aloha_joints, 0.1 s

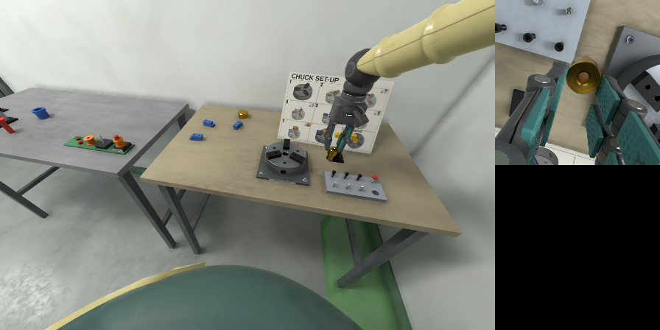R joints 142 -5 44 93 -26 -58 22, 669 185 155, 0 0 -100, -52 85 0, 30. Torso joints 530. Base. Head 44 44. Camera 110 57 523, 52 50 -69, 69 -72 0
[2.487, -0.093, 0.768, 1.618, -0.454, -1.020, 0.392, 0.26, 0.530, 0.000, 0.000, 0.000, 0.765, 0.765]

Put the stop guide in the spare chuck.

[2.479, -0.164, 0.807, 1.564, -0.427, -1.031, 0.431, 0.00, 0.530, 0.000, 0.000, 0.000, 0.765, 0.765]
